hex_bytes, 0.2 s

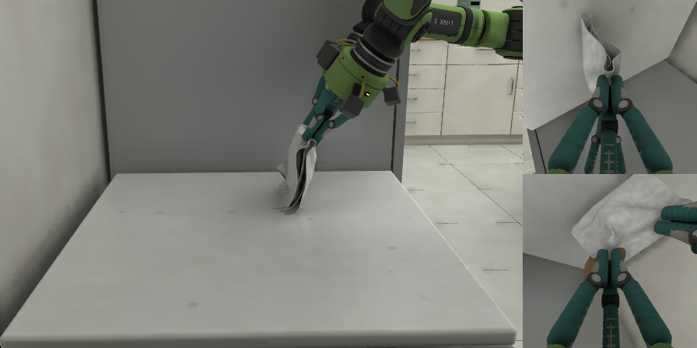R 85 226 1026, -55 81 -19, 7 -19 -98, 5. L 81 224 949, -52 81 27, -82 -37 -44, 4. Camera 1199, 0 29 96, 100 0 0

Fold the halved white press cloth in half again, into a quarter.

9488107C57E983480EFFD8986DD7C88328197F8FFF
